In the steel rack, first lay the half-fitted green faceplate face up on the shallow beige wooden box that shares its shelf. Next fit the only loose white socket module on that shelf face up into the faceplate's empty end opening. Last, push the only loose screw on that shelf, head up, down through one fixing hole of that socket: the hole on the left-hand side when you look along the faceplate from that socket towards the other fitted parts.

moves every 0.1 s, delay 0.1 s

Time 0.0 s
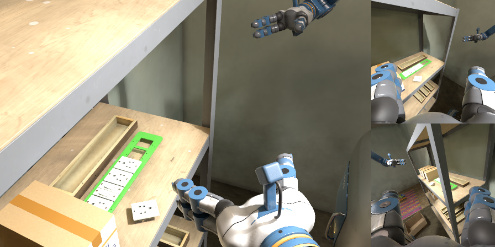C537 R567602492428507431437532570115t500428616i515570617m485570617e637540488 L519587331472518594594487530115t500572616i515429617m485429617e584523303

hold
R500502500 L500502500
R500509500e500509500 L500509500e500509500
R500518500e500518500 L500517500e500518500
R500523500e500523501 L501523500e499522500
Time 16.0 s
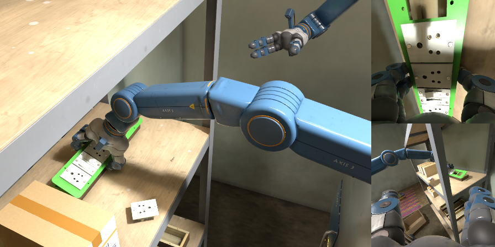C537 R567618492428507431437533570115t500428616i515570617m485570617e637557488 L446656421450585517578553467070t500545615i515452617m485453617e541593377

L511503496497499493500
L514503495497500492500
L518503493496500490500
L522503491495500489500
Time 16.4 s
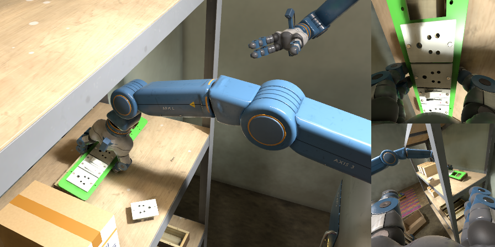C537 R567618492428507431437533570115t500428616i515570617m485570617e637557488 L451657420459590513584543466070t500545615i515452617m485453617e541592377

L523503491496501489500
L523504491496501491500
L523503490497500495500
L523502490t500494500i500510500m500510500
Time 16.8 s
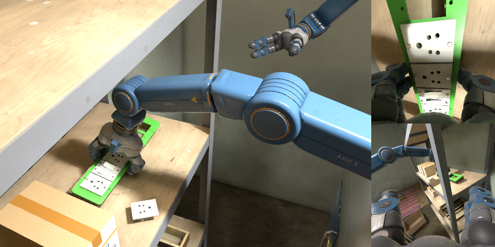C537 R567618492428507431437533570115t500428616i515570617m485570617e637557488 L460658416472596508588529463070t500545615i515452617m485452617e542584376

L521501491500500499500
L517501493
L511500495
L506497498500500499500t500491499i500511499m500510499
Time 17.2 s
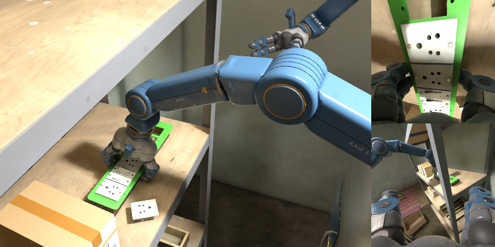C537 R567618492428507431437532570115t500428616i515570617m485570617e637557488 L469659412473596508589527463064t500543616i515456617m485457618e545575374

L502496500498500495500t500491499i500510499m500510498
L498495501496500492500t500493500m500508499
L495496502496500490500t500497500i500505499m500505499
L495496502496500490500t500499500i500504499m500504499
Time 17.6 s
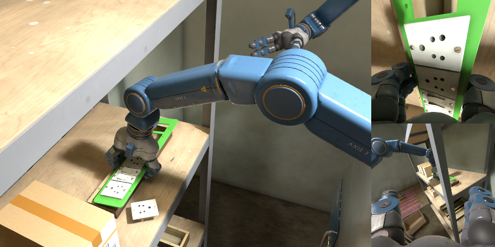C537 R567618492428507431437532570115t500428616i515570617m485570617e637557488 L469657413482598504591518462054t500538615i515461617m485461617e543583375

L498497501498500494500t500500501i500503500m500503500
L500499500t500501501i500502500
Lm500502500
hold
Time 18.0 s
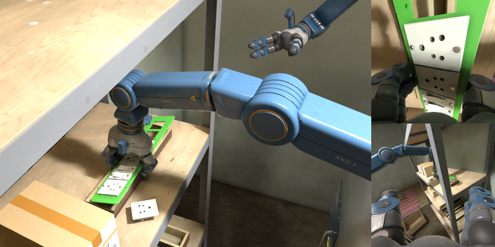C537 R567618492428507431437533570115t500428616i515570617m485570617e637557488 L468657413489599501592510462057t500540616i515460618m485460618e541590376

L500499500499500500500i500502500
L500499499497500501500m500502500
L501500499496500502500t500500499
hold
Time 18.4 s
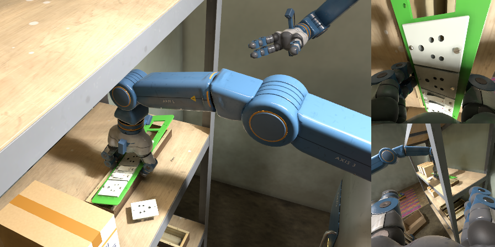C537 R567618492428507431437533570115t500428616i515570617m485570617e637557488 L468657413488599499592510462057t500540616i516460618m485460618e542590378

hold
Lm500501499
Lt500502501i500499500m500498500
Lt500502501
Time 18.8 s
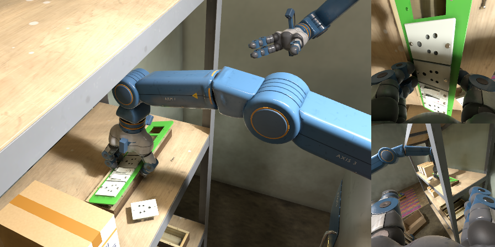C537 R567618492428507431437533570115t500428616i515570617m485570617e637557488 L468657413487599498592511462057t500541615i515460618m485461618e542590378

L499498499503500500500t500502501m500498500
L497495500507500500500t500501500m500499500
L496494501506500501500
L496495502503500503500
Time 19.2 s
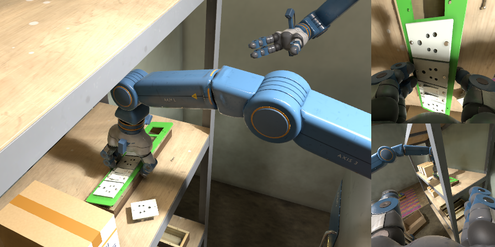C537 R567618492428507431437533570115t500428616i515570617m485570617e637557488 L467656413487599504592513462062t500543616i515459618m485459618e541587375

L495497503502500503500
L495498503502500503500t500499500
L495499502501500503500
L495500501t500498500
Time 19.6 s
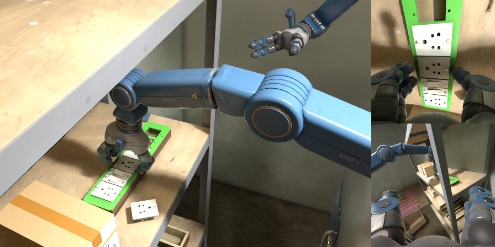C537 R567618492428507431437532570115t500428616i515570617m485570617e637557488 L465654414483598507591519463062t500544616i515459618m485459618e541586375

L497501501
Lt500498500
Lt500498500
hold
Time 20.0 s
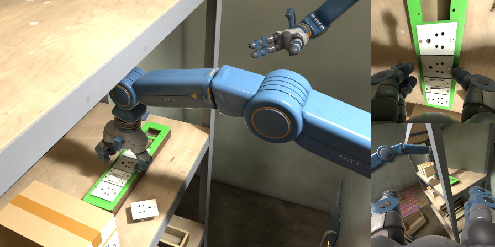C537 R567618492428507431437532570115t500428616i515570617m485570617e637557488 L464654414482598507591519463061t500543616i515459618m485459618e541587375

L500501499501501500500
L505496490504506498500t500498500
L511492478509513495500
L519494464513522490500
L524499456515530487500t500501500
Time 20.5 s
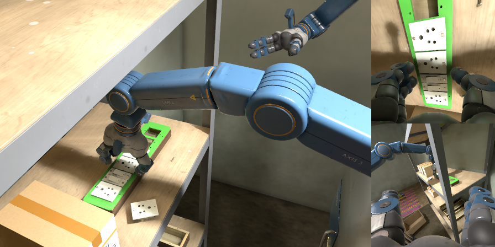C537 R567618493428507431437533570115t500428616i515570617m485570617e637557488 L467652408490598518586518452059t500541616i515459618m485459618e540578362

L522500459513535487500
L518500465508538488500
L514501471504538490500
L512501475502535491500
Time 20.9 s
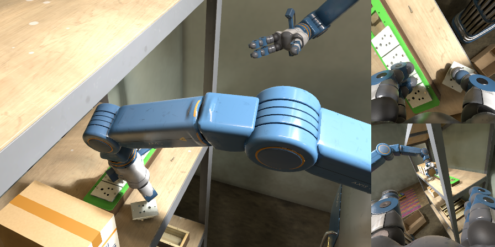C537 R567618492428507431437532570115t500428616i515570617m485570617e637557488 L476652390521593529552515416060t500542616i515459618m485459618e535585349

L511500480500528493500
L508500485500521495500
L505500492500512497500
hold
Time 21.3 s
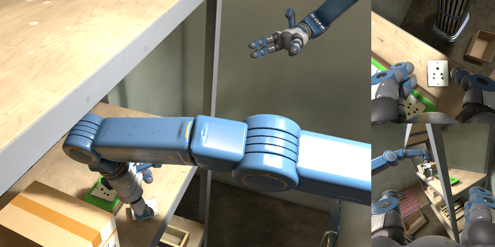C537 R567618492428507431437532570115t500428616i515570617m485570617e637557488 L479652383539590519518513402060t500542616i515459618m485459618e533595352

hold
hold
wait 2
L500501500
hold
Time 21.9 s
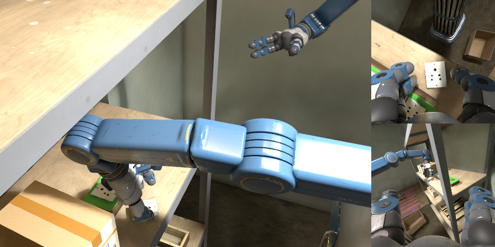C537 R567618492428507431437533570115t500428616i515570617m485570617e637557488 L480653383539590518517512402060t500542616i515459618m485459618e533596353

hold
hold
L501507500
L501514500
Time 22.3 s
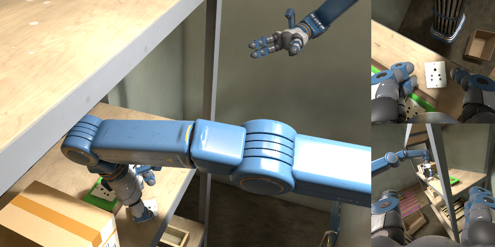C537 R567618492428507431437532570115t500428616i515570617m485570617e637557488 L480653383539590518517513402060t500542616i515459618m485459618e533596353

L501514500
L500509500
L500506500
L500505500
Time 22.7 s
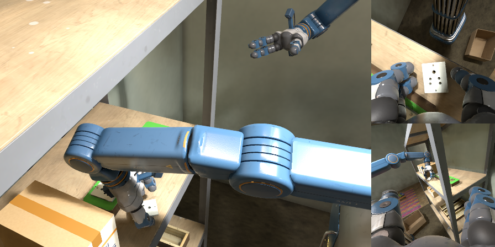C537 R567618492428507431437533570115t500428616i515570617m485570617e637557488 L480659383539590518517512402060t500542616i515459618m485459618e532599353

L501503500
hold
hold
Lt500497500i500503500m500503500
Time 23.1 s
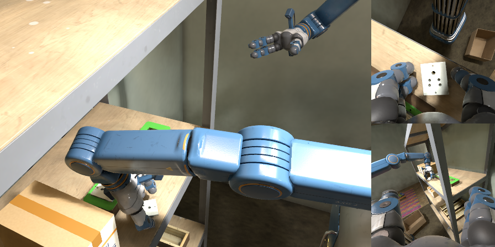C537 R567618492428507431437532570115t500428616i515570617m485570617e637557488 L480660383539590518517512402060t500542616i515459618m485459618e532599353

Lt500492500i500509500m500509500
Lt500488500i500512500m500512500
Lt500488500i500513500m500513500
Lt500497499i500503499m500503499
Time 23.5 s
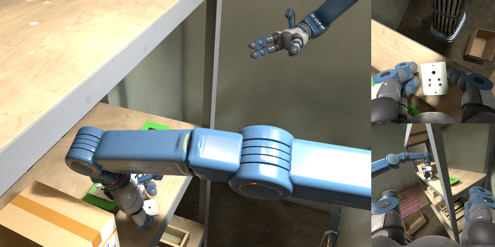C537 R567618492428507431437533570115t500428616i515570617m485570617e637557488 L480660383539590518517512402041t500532616i515469618m485468618e532599353

Lt500496498i500503498m500504498
Lt500495497i500503498m500506497
hold
Lt500495499m501506499
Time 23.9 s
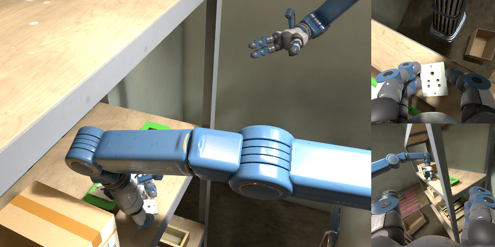C537 R567618492428507431437533570115t500428616i515570617m485570617e637557488 L480660383539590518517512402039t500531615i515471617m484469617e532599353

Li500504499
hold
L500499499t500495499
L500495499499500500500
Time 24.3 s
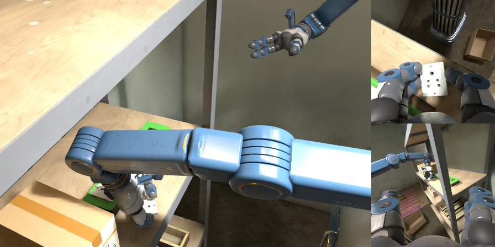C537 R567618492428507431437533570115t500428616i515570617m485570617e637557488 L480660383539590518517512402037t500531615i515474616m484468618e532599353

L500490500t500495499m502508498
L501483500
L502479499
L502479499
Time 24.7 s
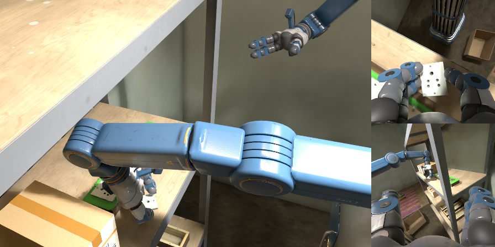C537 R567618492428507431437533570115t500428616i515570617m485570617e637557488 L480653383539590517517512402037t500530616i515475616m484468618e533595353

L501482500
L501489500
hold
hold
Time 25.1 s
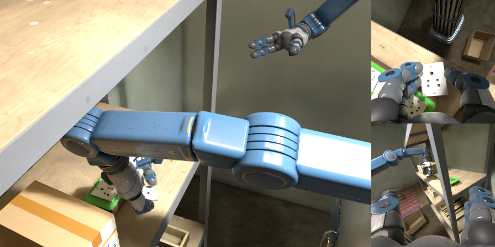C537 R567618492428507431437533570115t500428616i515570617m485570617e637557488 L480648383539590517517512402037t500530616i515475616m484468618e533592352

L500500506500493500500
L500500514500485500500
L500499521500477500500
L499499526500471500500
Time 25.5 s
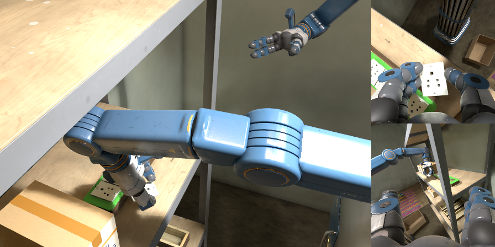C537 R567618492428507431437533570115t500428616i515570617m485570617e637557488 L480649388535590525537511408036t500530616i515475616m484468618e534588351

L499499528500468500500
L499499529500466501500
L499499529500466501500
L500498530501466500500e512474507
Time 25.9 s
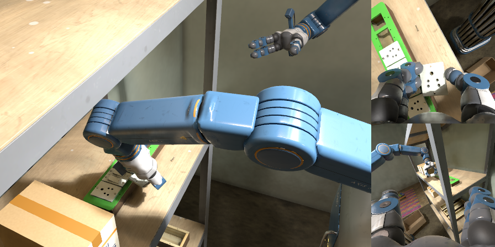C537 R567618492428507431437532570115t500428616i515570617m485570617e637557488 L479648401518590539577511438036t500530616i515475616m484468618e537577350

L500499530501466500500
L499499530500467501500
L499499530500467501500
L500499530500466500500
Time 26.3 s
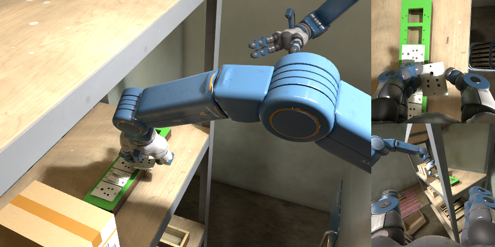C537 R567618492428507431437533570115t500428616i515570617m485570617e637557488 L479648415496590543598512484036t500530616i515475616m484468618e543568357

L500499530500466500500
L500499530500467500500
L500499530499467500500
L499500530499466500500
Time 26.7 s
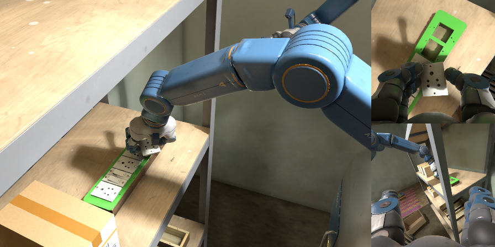C537 R567618492428507431437532570115t500428616i515570617m485570617e637557488 L479648428476591535593511535036t500530616i515475616m484468618e551564373

L499500531500466501500
L499499530500467501500i500501500m503509497
L499499529500468500500
L500500527499471500500
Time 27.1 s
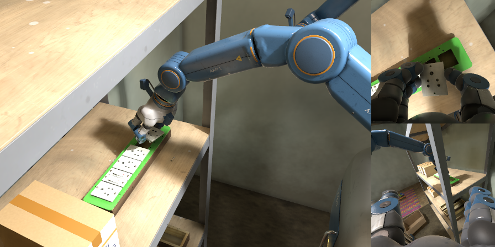C537 R567618492428507431437532570115t500428616i515570617m485570617e637557488 L478648441462590519564511576036t500530616i515475616m485468618e561572394

L500505525500481501500
L500510521500491501500
L500508510500496500500
L500503502
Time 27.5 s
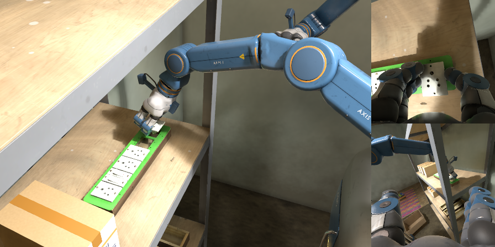C537 R567618492428507431437533570115t500428616i515570617m485570617e637557488 L478651450458590511548512587036t500531616i515475616m485468618e563583402

hold
hold
L501501499500500503500
L501502498501500505500
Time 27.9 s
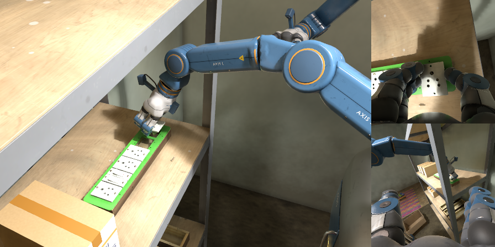C537 R567618492428507431437533570115t500428616i515570617m485570617e637557488 L478652450457590511548512587036t500531616i515475616m485468618e564583402

L501503498501500504500
L501505499
L500506500
L500506500
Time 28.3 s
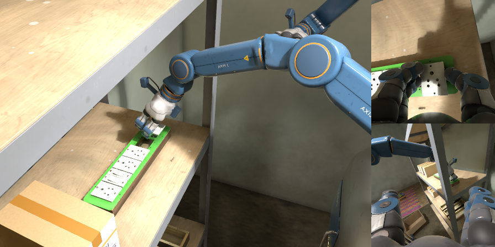C537 R567618492428507431437532570115t500428616i515570617m485570617e637557488 L478654450454588512547513587036t500531616i515476616m485468618e565582403

hold
hold
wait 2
L501501500t500497499m501504499
L501500500t500501500m500501500
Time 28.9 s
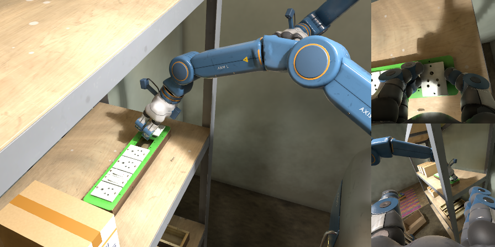C537 R567618492428507431437532570115t500428616i515570617m485570617e637557488 L478654450454588512547513587036t500530616i515476616m485468618e565582403

Li500499500m500499500
Lt500502500i500498500m500499500
L500499500t500503500i500497500m500498500
L500498500t500504500i500496500m500498499
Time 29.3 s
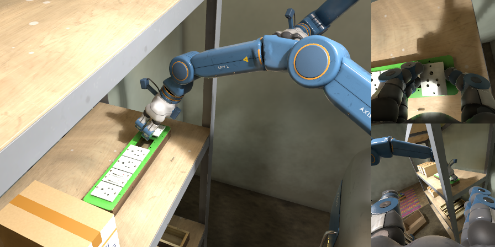C537 R567618492428507431437532570115t500428616i515570617m485570617e637557488 L478654450454588512547513587039t500532616i515475616m484466618e565582403

L500496500t500505500i500496500m500497499
L500494499i500494501m500499500
L501495499t500502500i500494501
Li500495501
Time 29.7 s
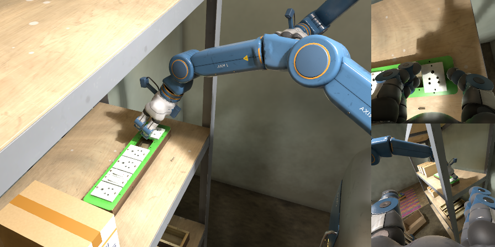C537 R567618492428507431437532570115t500428616i515570617m485570617e637557488 L478652450454588512547513587047t500536616i515470616m485464618e565581403

Li500496501m500501500
hold
L500498499500499500500t500503500i500496500m500498499
L501491491500498498500t500509500i500491500m500492499
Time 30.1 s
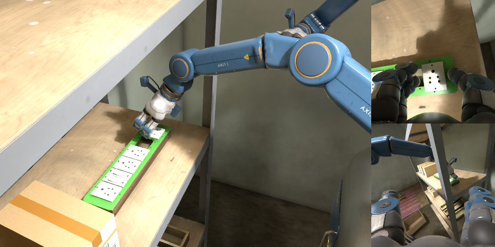C537 R567618492428507431437533570115t500428616i515570617m485570617e637557488 L478652449454588511547513587050t500537616i515465617m485464618e566581403

L502486480500496496500t500514500i500486500m500487500
L504492462501493494500t500515500i500484500m500485500
L506500447502491493500
L507504442503490492500i500493500
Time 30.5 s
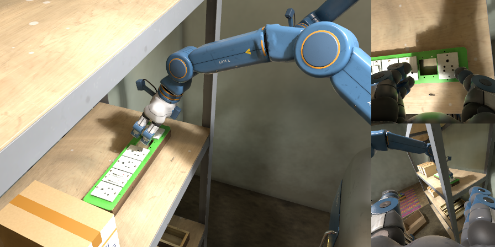C537 R567618492428507431437533570115t500428616i515570617m485570617e637557488 L480649434460591509539508592078t500551616i515450617m485451618e565570397

L507505444503490491500
L505507452502491492500
L503509463501493494500
L501514480501496497500
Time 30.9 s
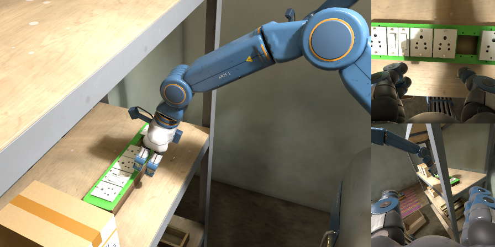C537 R567618492428507431437532570115t500428616i515570617m485570617e637557488 L482652412470595508527501596083t500554616i515448617m485448617e562562387

L498518495
L496519501
L495517502
L491510503
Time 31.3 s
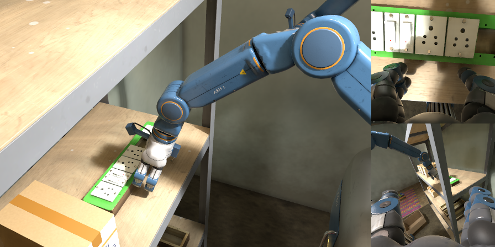C537 R567618492428507431437533570115t500428616i515570617m485570617e637557488 L480660411470595508526500597084t500554616i515448617m485448617e559567387

L487503506500500500500
L483500508
L478499509
L476500510500499500500i501500500
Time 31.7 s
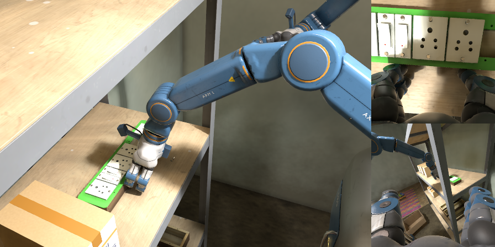C537 R567618492428507431437532570115t500428616i515570617m485570617e637557488 L473661415470595507525500597084t500554616i514447617m485448617e554574388

L477500509
L481500508
L485500506
L492500503i501500500
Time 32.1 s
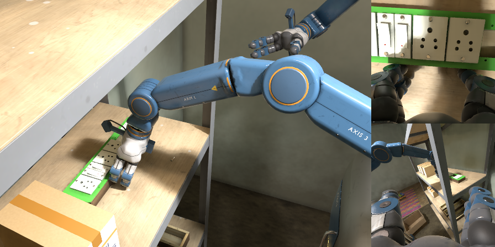C537 R567618492428507431437532570115t500428616i515570617m485570617e637557488 L464661418471595507525500597084t500554616i515447617m485448617e549586387

hold
hold
L500499500
Li502500500
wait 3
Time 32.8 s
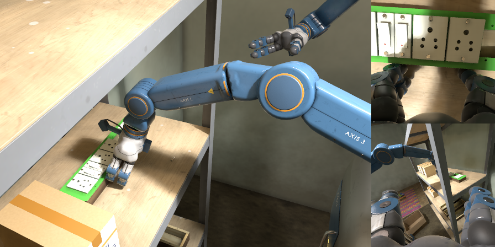C537 R567618492428507431437532570115t500428616i515570617m485570617e637557488 L464661419470595507525500597084t500554616i515447617m485448617e548586387

hold
Lt500500501i501500500
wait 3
R497502496504497503500t500501500i500497500m500497500 L509489496
R494504491509492506500t500508500i500492500m500492500 L520478489t500500499
R491506485515487509500t500512500i500488500m500488500 L526470480500500501500i499500500
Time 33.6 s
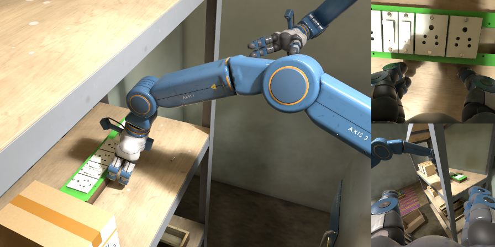C537 R565619490431509428431525568114t500431616i515567618m485567618e636558488 L468657416470595507525500597084t500554617i516447617m485448617e552577387

R487508480520483511500t500511499i500489499m500489499 L527467470500499502500
R483510476524480514500t500510499i500490499m500490499 L525471460501499503500
R481512474526479515500t500511500i500489500m500489500 L523478454501499504500
R481512474527478515500t500512499i500488498m500488498 L523481452501499504500
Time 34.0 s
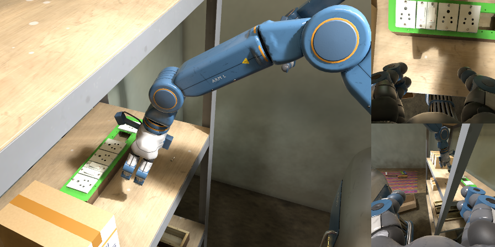C537 R558624481452524416413488547087t500444616i515553617m485553617e628559488 L479644400465593509524500597084t500554616i515447617m485448617e563554378

R482512474527477516500t500512497i500488496m500488496 L524480451501499504500
R483511474527477516500t500512495i500488494m500488494 L524480451501499505500
R482511473527478516500t500513493i500487494m500487494 L524480452500499505500
R482511473527478516500t500512494i500487495m500487495 L524481452500499504500
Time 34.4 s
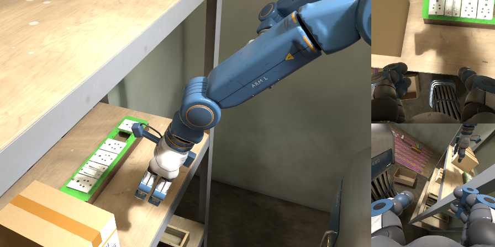C537 R549629469472550418411454502057t500459612i515539612m485539612e620557483 L489635378458590510522500597084t500554616i515447617m485448617e573539362

R482511473527478515500t500511496i500488497m500488497 L523481452501499504500
R482512474527478515500t500511498i500489499m500489499 L522480451501499505500
R483511474526478515500t500511499i500488499m500488499 L522480452501499505500
R485509476523481514500t500512500i500488500m500488500 L520482458500499504500
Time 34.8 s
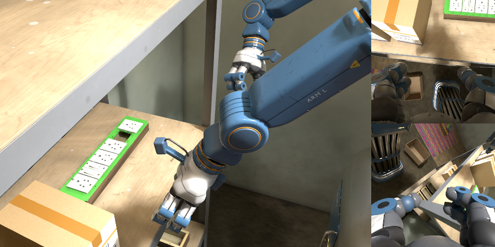C537 R541635457483575436432444452031t500472608i515526610m485526610e614552476 L500627357451586511521500598084t500554616i515447617m485448617e585530343

R487508480521484513500t500502499i500498499m500498499 L518484463500499503500
R487508482519485511500t500501500i500499500m500499500 L515486467500499503500
R488508483518485510500t500505500i500496500m500496500 L513488471500499503500
R489508483517486510500t500504499i500496499m500496499 L511489475500499502500
